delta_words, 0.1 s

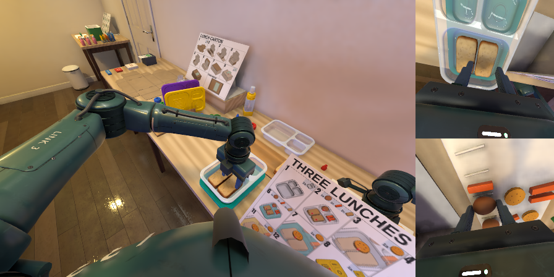R 466 539 145, 13 98 -17, 79 0 61, 50. L 79 460 276, 0 100 0, 63 0 -77, 51. Base. Head 6 45. Camera 577, 0 70 71, 100 0 0

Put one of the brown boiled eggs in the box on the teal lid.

R right 0 close 5 L left 22 up 35 away 11 ccw 2 B500500500
